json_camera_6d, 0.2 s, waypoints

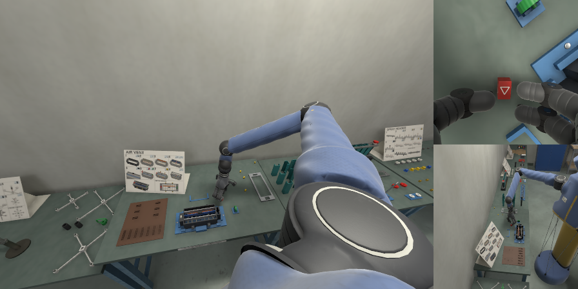R 31 336 957, -7 87 49, -51 39 -76, 23, tips 0 -24 159, 15 22 160, -15 22 160. Base. Camera 877, 0 -80 -60
{"arm": {"position": [0.031, 0.336, 0.957], "rotation": [0.857, 0.304, -0.416, -0.511, 0.394, -0.764], "gripper": 0.023, "thumb": [0.000, -0.024, 0.159], "index": [0.015, 0.022, 0.160], "middle": [-0.015, 0.022, 0.160]}, "base": [0.000, 0.000, 0.000]}

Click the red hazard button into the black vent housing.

{"arm": {"position": [0.030, 0.342, 0.961], "rotation": [0.857, 0.304, -0.415, -0.510, 0.395, -0.764], "gripper": 0.023, "thumb": [0.000, -0.024, 0.159], "index": [0.015, 0.022, 0.160], "middle": [-0.015, 0.022, 0.160]}, "base": [0.000, 0.000, 0.000]}
